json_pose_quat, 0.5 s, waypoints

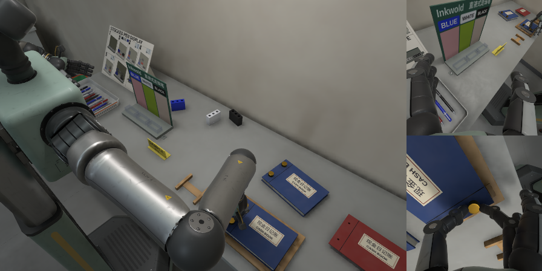R 338 -474 54, -1 0 -100, -90 44 1, 17, tips 0 -19 144, 23 81 144, 0 16 146, -23 78 145. L 300 399 262, 54 -66 -51, -71 -69 13, 126, tips 0 76 145, 23 -74 147, 0 -74 147, -23 -74 147. Base. Camera -13 -738 900, 47 52 -71, 72 -70 -4
{"right": {"position": [0.338, -0.474, 0.054], "rotation": [0.002, 0.528, -0.850, -0.004], "gripper": 0.017, "thumb": [0.000, -0.019, 0.144], "index": [0.023, 0.081, 0.144], "middle": [0.000, 0.016, 0.146], "ring": [-0.023, 0.078, 0.145]}, "left": {"position": [0.300, 0.399, 0.262], "rotation": [0.246, 0.813, -0.309, 0.428], "gripper": 0.126, "thumb": [0.000, 0.076, 0.145], "index": [0.023, -0.074, 0.147], "middle": [0.000, -0.074, 0.147], "ring": [-0.023, -0.074, 0.147]}, "base": [0.000, 0.000, 0.000]}

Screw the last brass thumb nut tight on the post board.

{"right": {"position": [0.338, -0.475, 0.054], "rotation": [0.002, 0.356, -0.935, -0.005], "gripper": 0.001, "thumb": [0.000, -0.011, 0.141], "index": [0.023, 0.079, 0.145], "middle": [0.000, 0.002, 0.141], "ring": [-0.023, 0.077, 0.145]}}
